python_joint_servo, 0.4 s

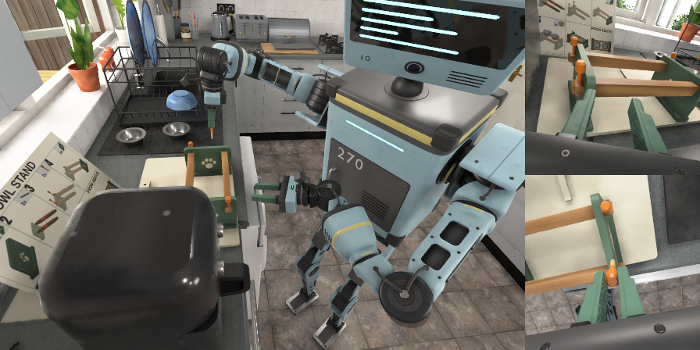R joints 127 89 -96 120 -84 105 60, 327 -464 224, 7 -4 -100, -49 -87 0, 15. L joints 72 10 -97 121 -17 -64 -100, 346 -173 134, 63 -75 -17, -77 -64 1, 40. Torso joints 503. Base. Camera 724 281 708, -50 -57 -65, -78 62 5
right.servo_j([2.219, 1.559, -1.673, 2.088, -1.461, 1.832, 1.053])
right.gripper.move(0.015)
left.servo_j([1.258, 0.169, -1.696, 2.118, -0.297, -1.111, -1.746])
left.gripper.move(0.040)
torso.move(0.503)
base.move(0.000, 0.000, 0.000)

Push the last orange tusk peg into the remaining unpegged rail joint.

right.servo_j([2.152, 1.684, -1.690, 2.255, -1.499, 1.767, 1.093])
right.gripper.move(0.000)
